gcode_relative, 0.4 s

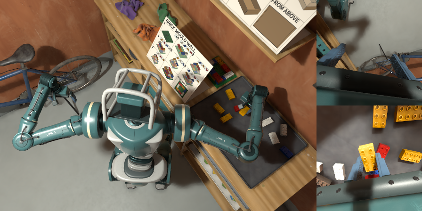R 193 -580 81, 0 0 -100, 69 72 0, 31. L 200 423 118, 0 0 -100, 0 100 0, 110. Base. Camera -377 -117 1320, 42 2 -91, 4 -100 0

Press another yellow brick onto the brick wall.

T1 G91 G1 X89.0 Y29.5 Z6.5 A0.5 B0.4 C-4.8 S22.6
